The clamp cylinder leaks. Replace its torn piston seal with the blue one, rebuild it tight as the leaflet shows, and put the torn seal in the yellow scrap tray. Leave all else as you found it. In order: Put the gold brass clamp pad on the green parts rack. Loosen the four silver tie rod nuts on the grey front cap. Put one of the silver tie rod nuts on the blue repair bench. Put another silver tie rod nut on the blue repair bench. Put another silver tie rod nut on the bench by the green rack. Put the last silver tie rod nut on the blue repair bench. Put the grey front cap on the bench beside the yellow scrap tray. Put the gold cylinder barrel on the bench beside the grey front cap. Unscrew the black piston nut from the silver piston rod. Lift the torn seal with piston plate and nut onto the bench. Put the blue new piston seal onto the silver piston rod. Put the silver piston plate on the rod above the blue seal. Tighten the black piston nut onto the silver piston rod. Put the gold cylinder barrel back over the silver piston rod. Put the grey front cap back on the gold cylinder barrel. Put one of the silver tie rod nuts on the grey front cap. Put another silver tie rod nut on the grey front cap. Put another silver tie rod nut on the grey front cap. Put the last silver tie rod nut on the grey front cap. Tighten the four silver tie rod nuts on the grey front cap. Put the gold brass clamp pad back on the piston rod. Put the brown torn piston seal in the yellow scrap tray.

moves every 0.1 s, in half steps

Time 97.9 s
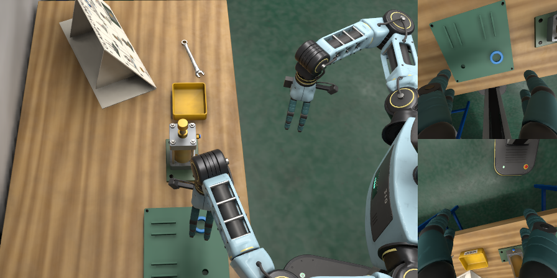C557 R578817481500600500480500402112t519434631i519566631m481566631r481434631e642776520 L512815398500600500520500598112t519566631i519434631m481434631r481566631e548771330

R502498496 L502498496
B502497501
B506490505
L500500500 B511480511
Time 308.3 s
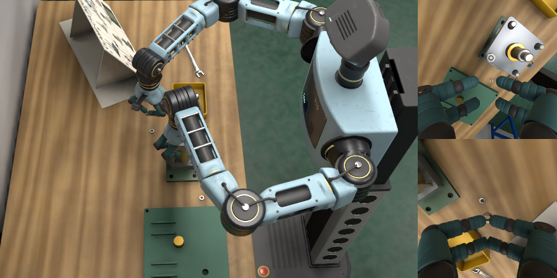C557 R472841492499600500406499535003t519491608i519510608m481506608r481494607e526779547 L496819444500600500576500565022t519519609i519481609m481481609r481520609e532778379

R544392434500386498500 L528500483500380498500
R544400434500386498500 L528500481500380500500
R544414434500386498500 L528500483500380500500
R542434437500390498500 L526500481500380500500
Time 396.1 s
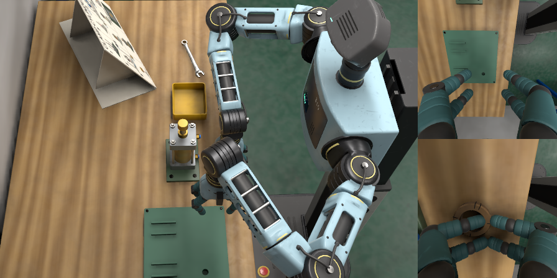C557 R531866463500600500600500506005t519490608i519511608m481507608r481494608e524790536 L518800395500600500600500506049t519533631i519467631m481467631r481533631e567768341

Ri500492495r500506495
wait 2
R502498500
R502494500
R502488500
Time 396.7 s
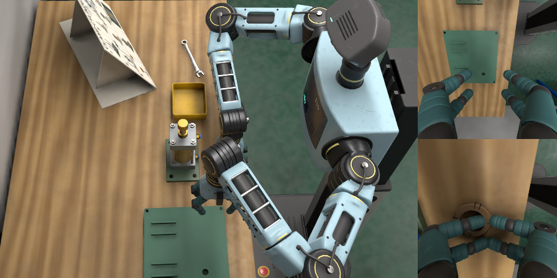C557 R531865463500600500600500506004t519491608i519510608m481506607r481494607e524790536 L518800395500600500600500506049t519533631i519467631m481467631r481533631e567768341

R502482502
R502474502
R502468502
R502460502
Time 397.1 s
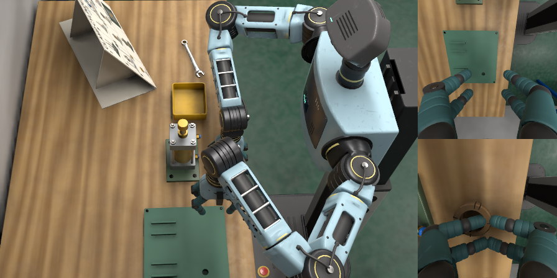C557 R531862463500600500600500506003t519491608i519510608m481506607r481494607e524788537 L518800395500600500600500506049t519533631i519467631m481467631r481533631e567768341

R502456502
R502466502
hold
hold
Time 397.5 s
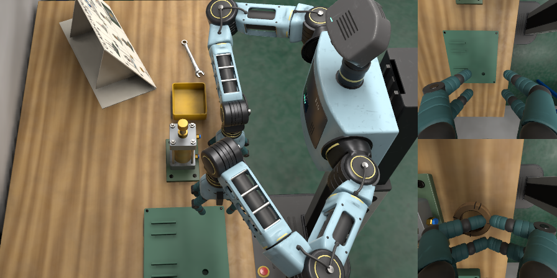C557 R531856463500600500600500506003t519491608i519510608m481506607r481494607e524786538 L518800395500600500600500506049t519533631i519467631m481467631r481533631e567768341

hold
hold
R492496517500486500500
R483494535500470500500
R469492563500448500500
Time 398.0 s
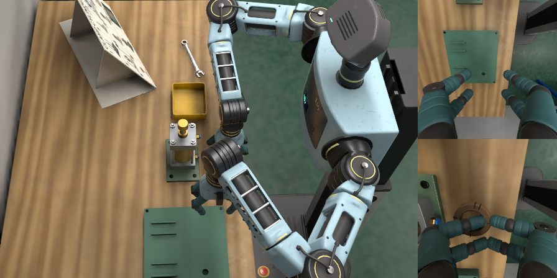C557 R530856464500600500600500510003t519491608i519510608m481506607r481494607e524785540 L518800395500600500600500506049t519533631i519467631m481467631r481533631e567768341

R458490585500430500500
R448488604500412500500
R441484617500402500500
R438484622500396500500e556466593
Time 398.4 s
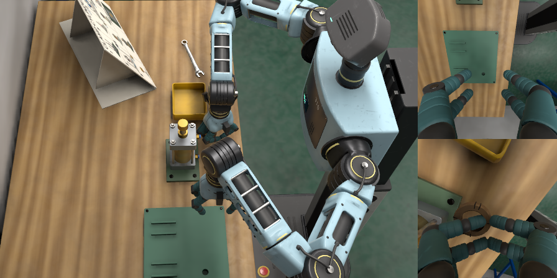C557 R521854481500600499583500556003t519491608i519510608m481506607r481494607e531781555 L518800395500600500600500506049t519533631i519467631m481467631r481533631e567768341

R438484624502394502500
R439484620502396502500
R442486615502400500500
R448486602502412500500
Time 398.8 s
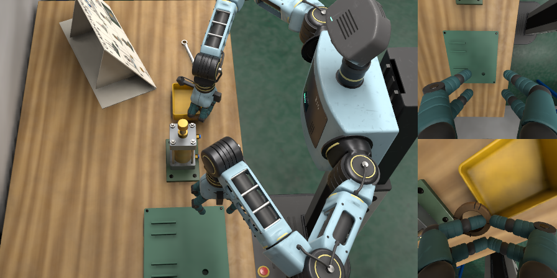C557 R510851501500600499536501593003t519491608i519510608m481506607r481494607e541776569 L518799395500600500600500506049t519533631i519467631m481467631r481533631e567767341

R456488587502424500500
R466490565502442502500
R476494546502458500500
R488496526502476500500
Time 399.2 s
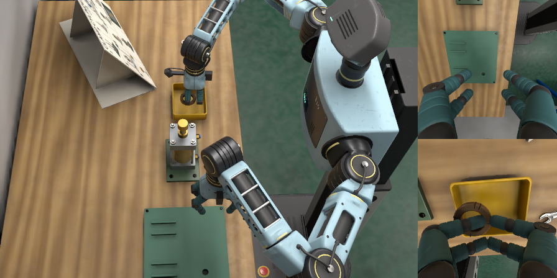C557 R503849514500600500499500600003t519491608i519510608m481506607r481494607e547775574 L518799395500600500600500506049t519533631i519467631m481467631r481533631e567767341

R496498511
hold
hold
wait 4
R502498498
